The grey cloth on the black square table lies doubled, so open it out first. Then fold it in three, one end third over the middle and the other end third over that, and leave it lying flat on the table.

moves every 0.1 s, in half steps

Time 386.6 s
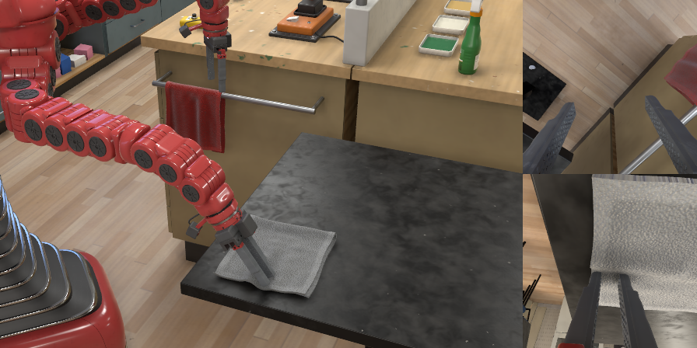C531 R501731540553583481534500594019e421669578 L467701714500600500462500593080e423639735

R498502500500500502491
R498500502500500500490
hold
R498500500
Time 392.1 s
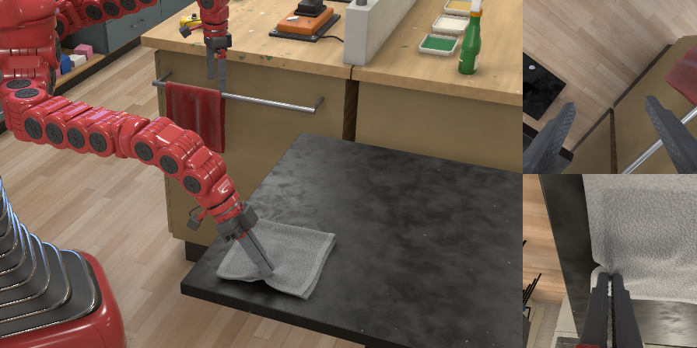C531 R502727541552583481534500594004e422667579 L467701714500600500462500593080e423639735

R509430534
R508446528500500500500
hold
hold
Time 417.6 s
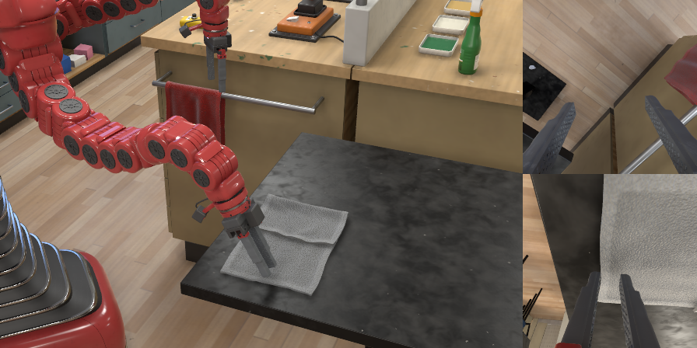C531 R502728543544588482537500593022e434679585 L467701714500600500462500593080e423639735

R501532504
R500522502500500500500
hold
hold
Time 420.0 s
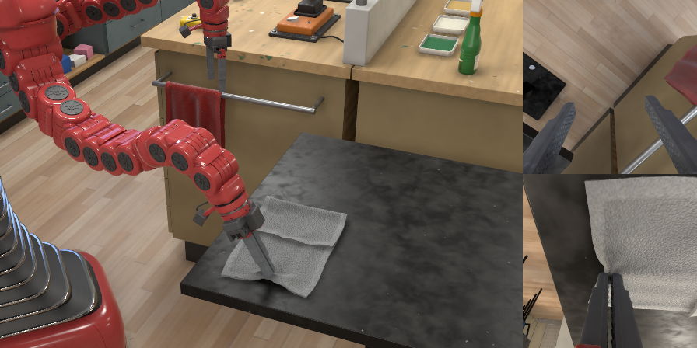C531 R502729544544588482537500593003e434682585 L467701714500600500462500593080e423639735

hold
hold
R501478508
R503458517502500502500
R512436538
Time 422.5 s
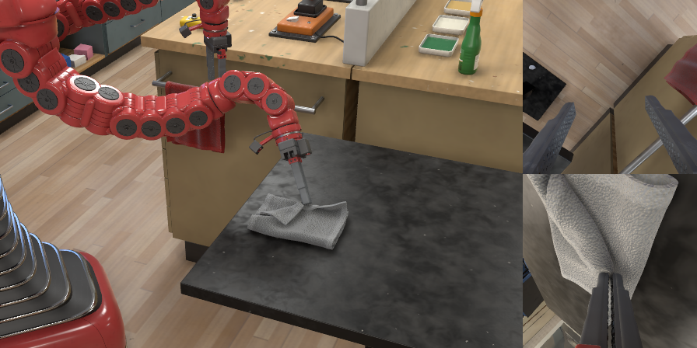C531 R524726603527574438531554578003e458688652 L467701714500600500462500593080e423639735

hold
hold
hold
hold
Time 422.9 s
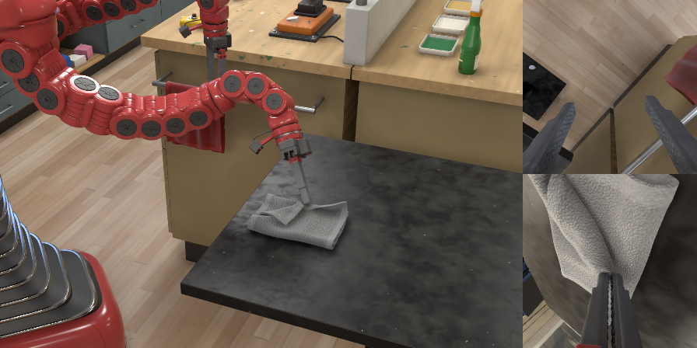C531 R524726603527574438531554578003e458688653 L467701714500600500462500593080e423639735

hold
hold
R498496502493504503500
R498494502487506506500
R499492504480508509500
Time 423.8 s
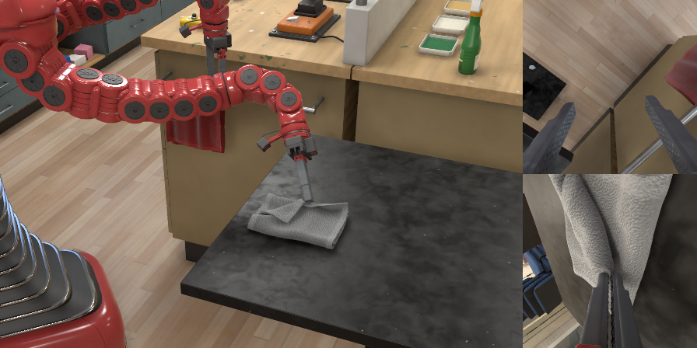C531 R525725604516563424531570564003e463682658 L467701714500600500462500593080e423639735

R495490503485506508500e527428535
R493494503e518444525
R491496505e508464513
R491498505
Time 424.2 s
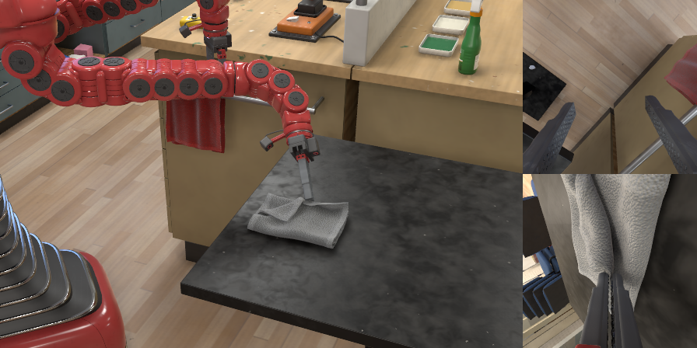C531 R525724604513559421531574560003e467673662 L467701714500600500462500593080e423639734

hold
hold
hold
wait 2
R494496501500500500519
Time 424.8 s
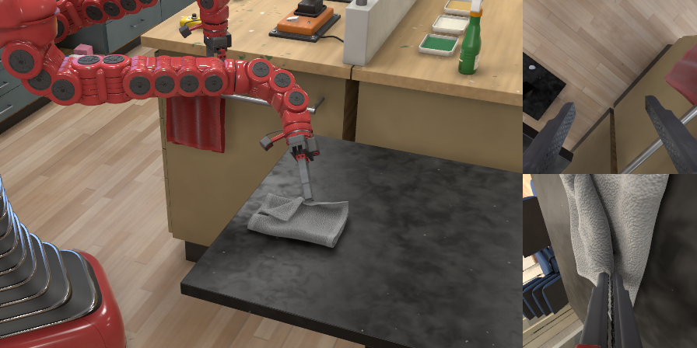C531 R525724604513560421531574560003e467672662 L467701714500600500462500593080e423639735

hold
hold
hold
hold
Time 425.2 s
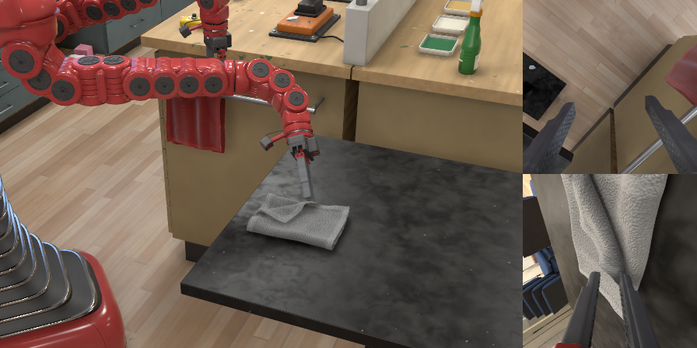C531 R525724604513560421531574561022e467672662 L467701714500600500462500593080e423639734

hold
R493490503500500498500e497520504
R492486509503500496500e489544502
R491480515507500495500e483548505
R491476521509498493503
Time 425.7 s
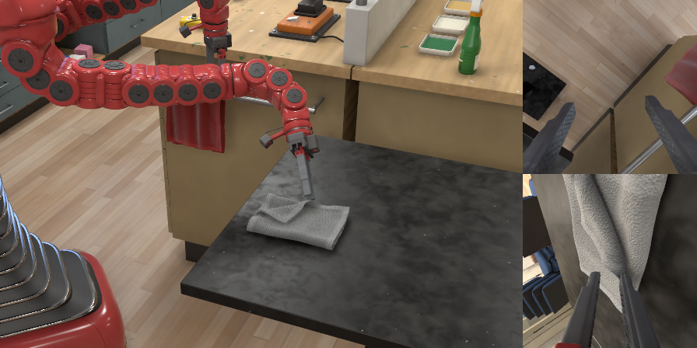C531 R525723605514561422531572562022e465678663 L467701714500600500462500593080e423639735

R488462526515498492500
R488448537522496489519
R488430539531496487500
R492418539535496485523
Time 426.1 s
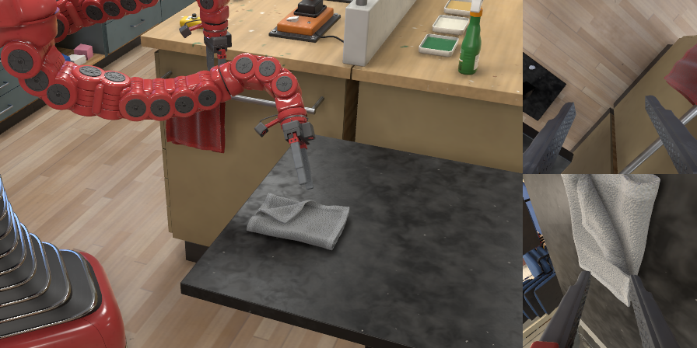C531 R523717610518568429534564569044e462681663 L467701714500600500462500593080e423639734

R492414535539496484500
R493412531537496484516
R494420527535496485500
R496428524531496487506
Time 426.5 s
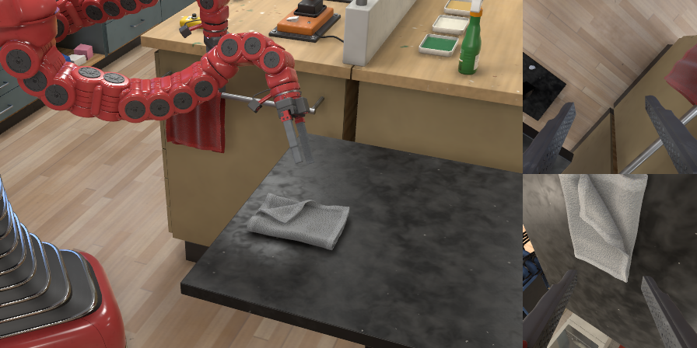C531 R522706614526577442537548580073e461673660 L467701714500600500462500593080e423639734

R499444520526498490500e497442459
R497454516520498491500e488446451
R494468509513500496500e486454459
Re488470474
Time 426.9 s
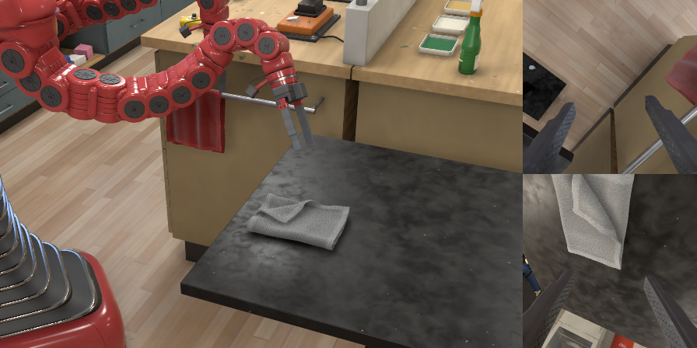C531 R522697617531583454538534586079e459665654 L467701714500600500462500593080e423639734

R493490503
hold
R496498499 L498498500
hold
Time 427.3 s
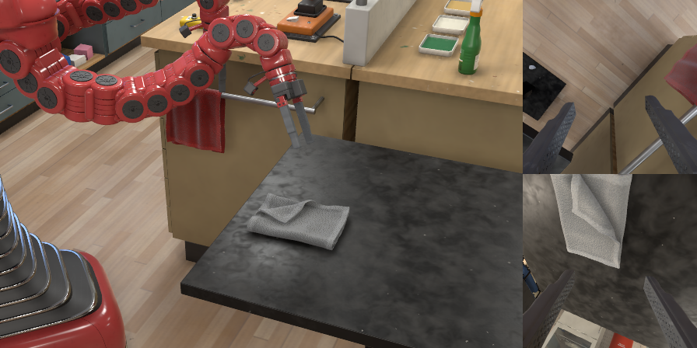C531 R522696618531584455538533587079e459663652 L467701715500600500462500593080e423639735

hold
R498496502
R498498498502496500497
R498504489504490501500
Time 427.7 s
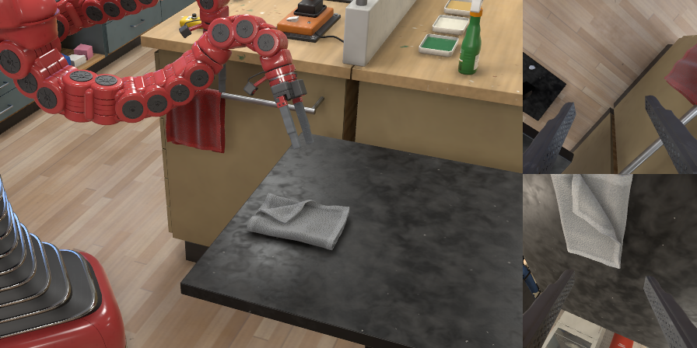C531 R522696618531584455537533587077e459663652 L467701714500600500462500593080e423639734

R495512479508482501494
R493522466510474502500
R491530458514466502493e478524423
R490534452518460503500e471522406
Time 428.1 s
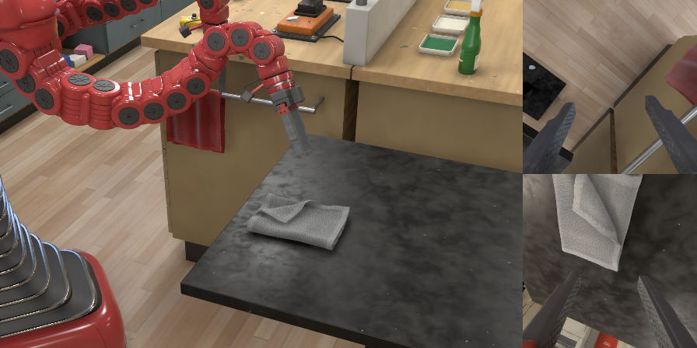C531 R522699614535586463527529592064e457666646 L467701714500600500462500593080e423639735

R488538447520456503493e464514385
R487538445520454503500e463510376
R487540445520454503493e461504370
R487538445522452504500e458494363
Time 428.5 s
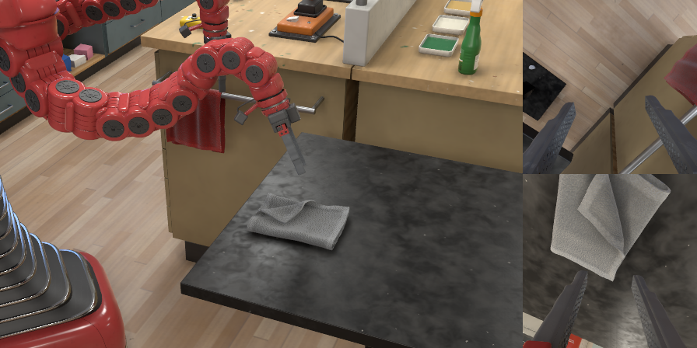C531 R520706605539590480504520598050e451668628 L467701715500600500462500593080e423639735

R487538443522454502494e460488358
R485536445522452502500e464480358
R484536447522456502495e468472375
R484532451520460501500
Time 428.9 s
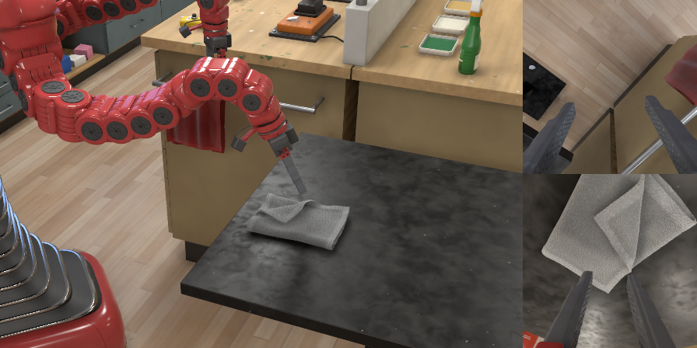C531 R519712597540592500479509597039e446666607 L467701714500600500462500593080e423639735

R487526457518466501497
R489518468514474500500
R491512478510480500500
hold
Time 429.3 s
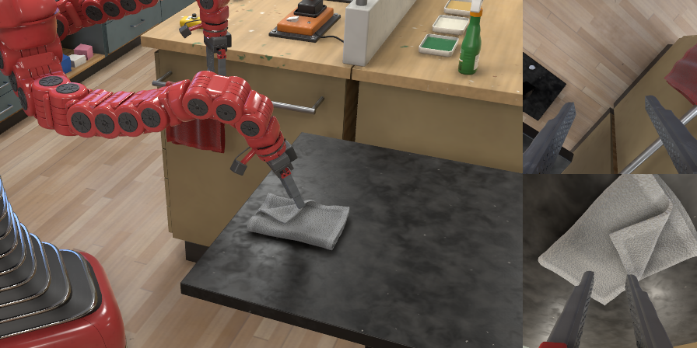C531 R517717591538591514463501593036e444662596 L467701714500600500462500593080e423639735

hold
hold
hold
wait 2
R486506502500504500500
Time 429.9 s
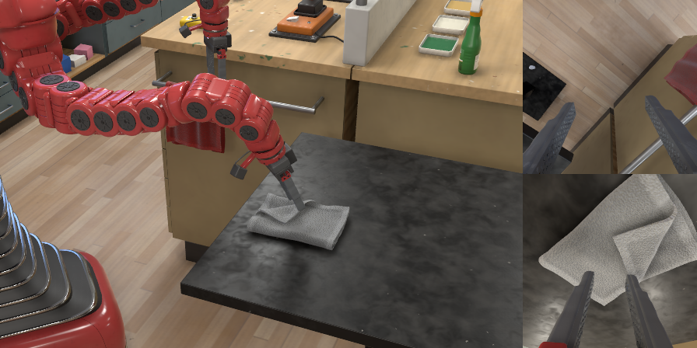C531 R517717590538591516461500592036e444661595 L467701714500600500462500593080e423639735

R473516502500506502500e480524497
R465532500500508502500e466530496
R465540500500508500500e466528498
R474544500500506500500e473532504
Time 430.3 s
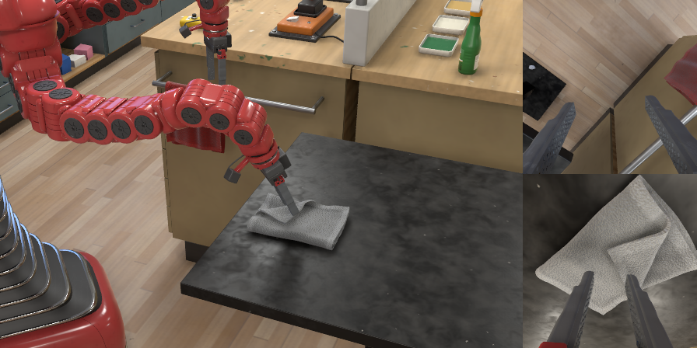C531 R513721590538591514464500593036e440666594 L467701715500600500462500593080e423640735

R484542501e485530506
R491536503
R495530503500500500494
R497514504
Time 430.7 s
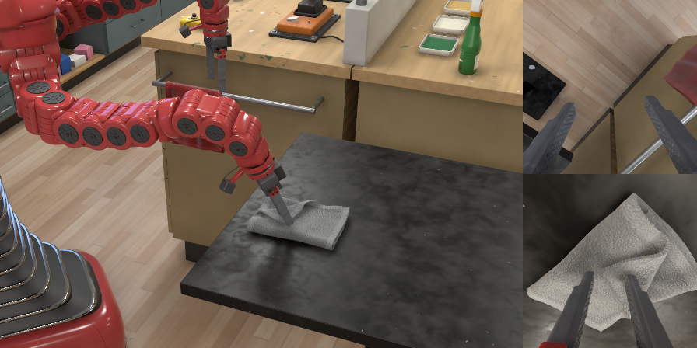C531 R511728590538591514466500594036e438670595 L467701715500600500462500593080e423639735

R497504506500500500489
R495498507
R494498509500500500492
R494498509
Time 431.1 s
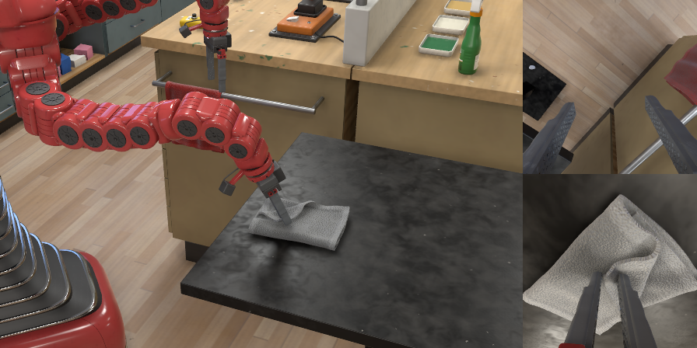C531 R511728591538591514466500594017e437671595 L467701714500600500462500593080e423639735

R494496509500500500495
R494496511
R494496509500500500494
R494498509500500500494
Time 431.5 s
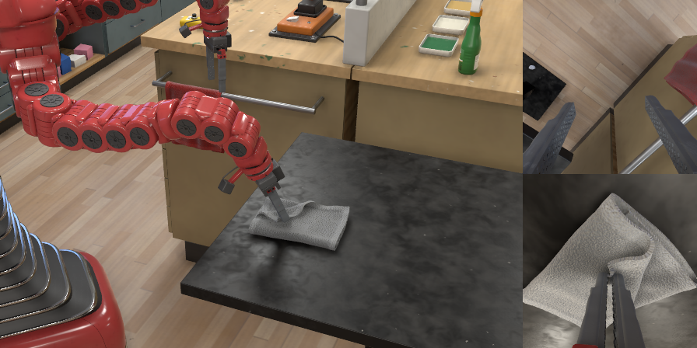C531 R511728592538592514466500594006e437671596 L467701714500600500462500593080e423639735

R495498507
hold
hold
hold
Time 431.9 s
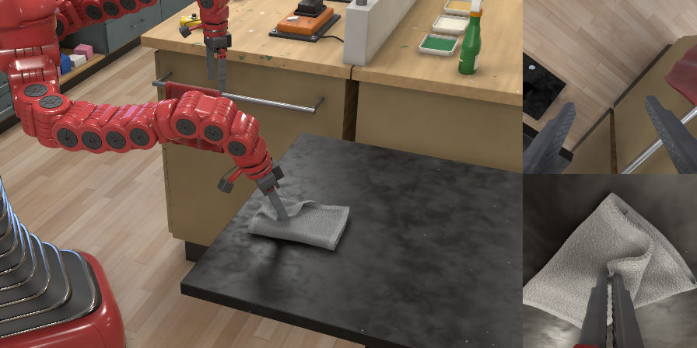C531 R510728593538592514466500594005e437672597 L467701714500600500462500593080e423639735

R498496502
R498488502
R498478502
R498466502
R498460502
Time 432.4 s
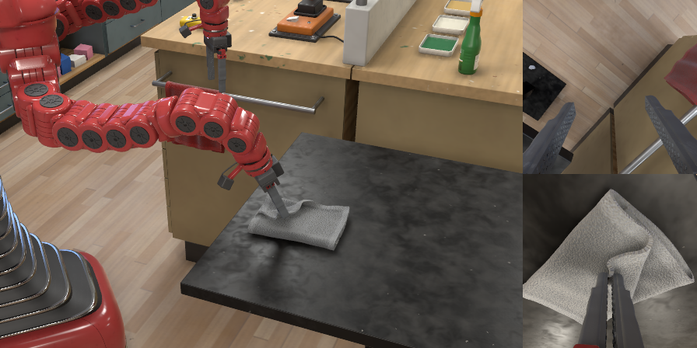C531 R510726593538592514466500594005e437671597 L467701714500600500462500593080e423639735

R498466502
hold
hold
hold
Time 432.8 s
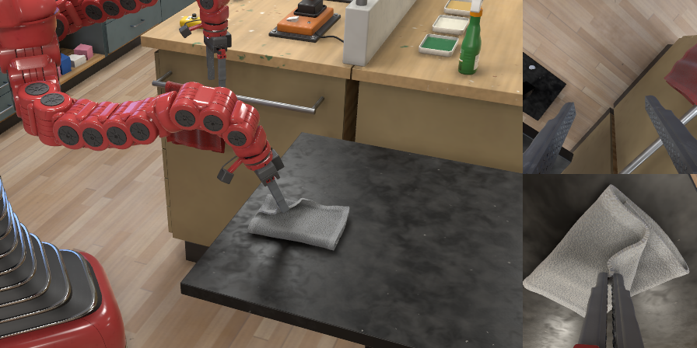C531 R510723593538592514466500594005e437669597 L467701714500600500462500593080e423639735

hold
R495484517
R492474535498500498500
R486474563e487502540
R481482582
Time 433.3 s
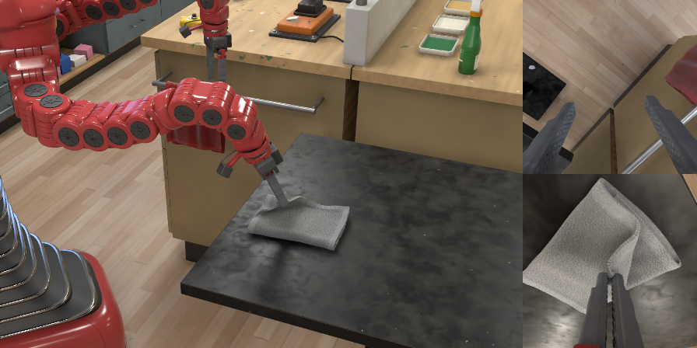C531 R510720597539591513466501594004e436669599 L467701714500600500462500593080e423639735

R481498582e486520563
R484510574e503546580
R486522561e515564594
R488532549e521568595
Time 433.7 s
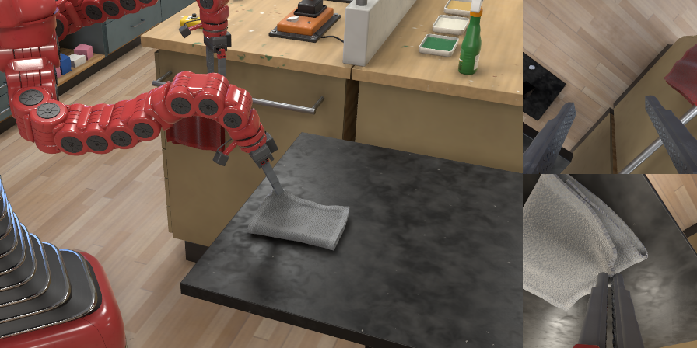C531 R508721609539591513465501594004e435674611 L467701715500600500462500593080e423639735

R488538539502500500517e519560580
R490532525
R491520515500500502500
hold
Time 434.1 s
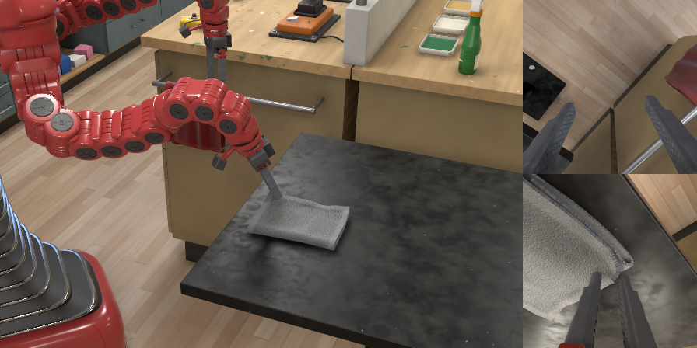C531 R506726613539591514466500594022e437682621 L467701714500600500462500593080e423639735

R496496501
R498478500
R496458499500500500517e512486498
R496430501e510464486
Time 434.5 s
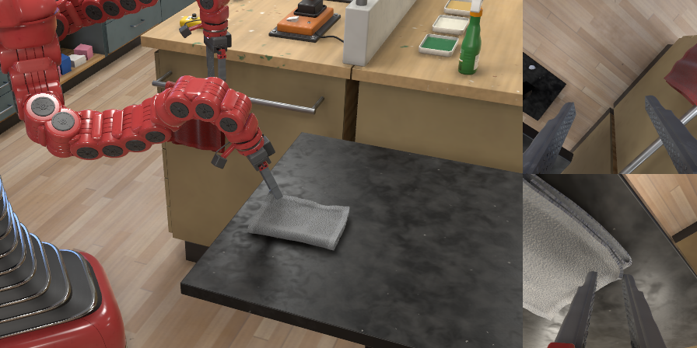C531 R506724614538591514466500594035e438680621 L467701715500600500462500593080e423639735

R491412503500500500531e501442472
R487402504e487424453
R484402501500500500528e482420448
R482420499e484432451
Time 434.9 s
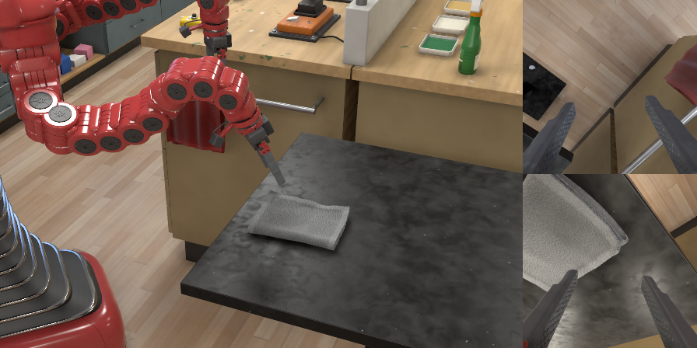C531 R505711614539591513466501594080e437671616 L467701714500600500462500593080e423639735

R486436500e486444459
R489458502
hold
hold
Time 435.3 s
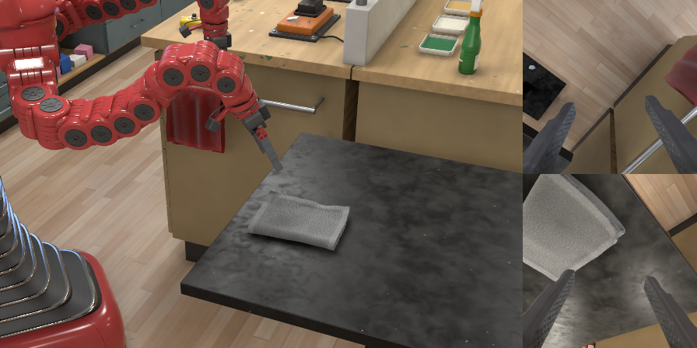C531 R504703614539591513466501594080e435664611 L467701715500600500462500593080e423639735

hold
hold
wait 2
R497512506497500506500
R496530510496500513500
